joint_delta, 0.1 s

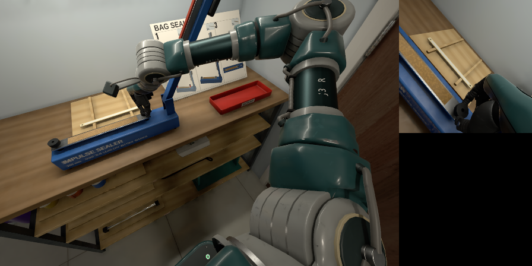R joints 121 54 -120 115 -108 57 -120, 549 -158 101, 0 -1 -100, 99 13 0, 10, tips 16 30 124, 15 66 125, 7 44 63, -10 42 57, -22 41 51. Torso joints 513. Base. Camera 114 -52 470, 51 -40 -77, -62 -79 0

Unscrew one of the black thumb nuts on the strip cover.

R485532512470602418253490t500508498i501491498m500500500r500501499l500501500 B500500500
